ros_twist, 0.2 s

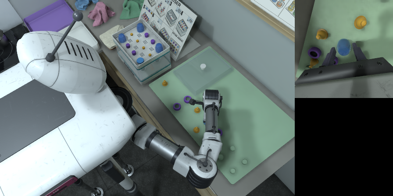R 613 -107 38, 1 -1 -100, 69 72 0, 53. Base. Camera 175 -487 1261, 19 47 -86, 83 -55 -12

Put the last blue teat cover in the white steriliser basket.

twist: {linear: {x: 0.000, y: 0.000, z: -0.030}, angular: {x: 0.00, y: 0.00, z: 0.00}}
gripper: {position: 0.053}
cmd_vel: {linear: {x: 0.000, y: 0.000}, angular: {z: 0.00}}
